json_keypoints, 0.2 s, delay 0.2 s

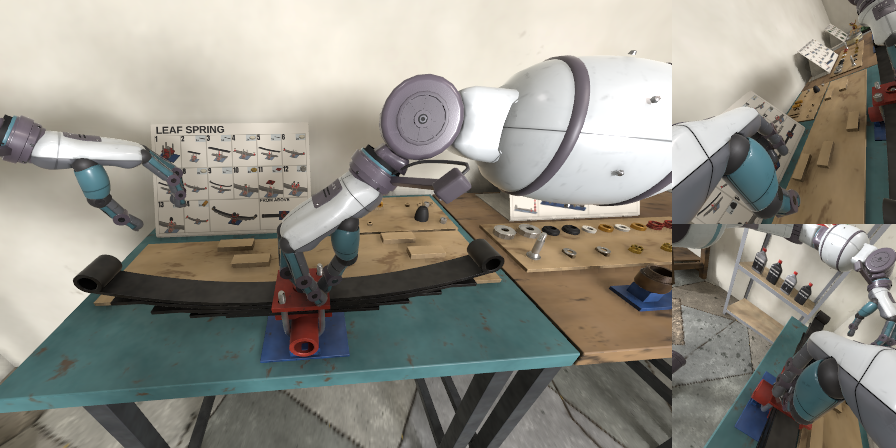R 542 -4 122, 0 0 -100, -6 100 0, 0, tips 13 53 149, 33 60 153, 8 68 156. L 718 298 170, 17 -20 -96, -63 73 -26, 57, tips 21 -19 153, 30 -97 155, 6 -96 155. Base. Head -4 31. Camera 269 -7 394, 86 -6 -52, -7 -100 0
{"right": {"points": [541.9, -3.2, 241.7, 542.8, -13.6, 121.8, 541.6, 6.3, 121.7], "thumb": [13.0, 53.5, 149.1], "index": [32.6, 60.4, 153.3], "middle": [8.3, 68.0, 156.1]}, "left": {"points": [697.3, 321.5, 286.2, 693.7, 325.7, 160.3, 742.1, 269.4, 180.5], "thumb": [21.3, -19.0, 152.9], "index": [29.9, -96.7, 154.8], "middle": [5.8, -96.1, 154.7]}, "base": [0.0, 0.0, 0.000], "head": [-0.070, 0.542]}

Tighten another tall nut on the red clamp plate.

{"right": {"points": [543.1, -2.6, 238.6, 537.6, -11.4, 118.6, 547.8, 5.8, 118.6], "thumb": [24.0, 73.2, 141.6], "index": [29.8, 49.6, 148.5], "middle": [7.3, 48.5, 146.7]}, "left": {"points": [698.0, 321.8, 285.3, 694.3, 326.1, 159.4, 742.6, 270.0, 179.5], "thumb": [21.3, -19.3, 152.8], "index": [29.8, -96.6, 154.8], "middle": [5.8, -96.0, 154.7]}, "base": [0.1, 0.0, 0.000]}
